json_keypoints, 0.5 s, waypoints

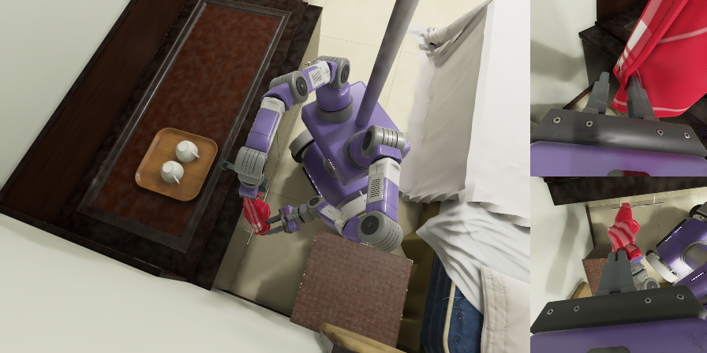R 500 148 541, 11 -2 -99, -64 -76 -6, 2. L 493 203 249, 88 -17 -44, -19 -98 0, 30. Camera 525 489 1478, -9 -37 -93, -90 42 -8
{"right": {"points": [486.3, 150.8, 660.2, 507.1, 156.5, 541.6, 492.9, 139.6, 540.4]}, "left": {"points": [387.1, 223.4, 302.1, 488.0, 178.2, 249.2, 497.7, 227.4, 249.3]}}

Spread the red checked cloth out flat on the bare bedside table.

{"right": {"points": [486.5, 150.1, 660.0, 506.7, 154.9, 541.4, 493.8, 139.6, 540.3]}, "left": {"points": [386.7, 223.4, 302.5, 490.5, 193.0, 249.6, 494.4, 212.8, 249.7]}}
